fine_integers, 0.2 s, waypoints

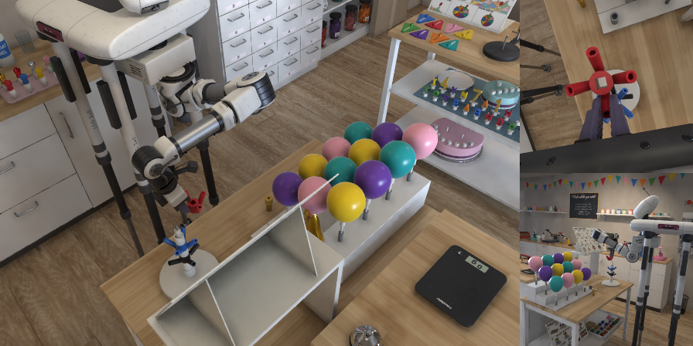R 532 -290 1076, 2 26 -96, 98 -20 -3, 11. Base. Camera 1250 -767 2004, -47 54 -70, 78 63 -5
53156,-28954,107601,-22833,-18467,-2752,1142,0,0,0

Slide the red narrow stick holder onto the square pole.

52444,-34178,108303,-22779,-18820,-2957,31,-6,13,0
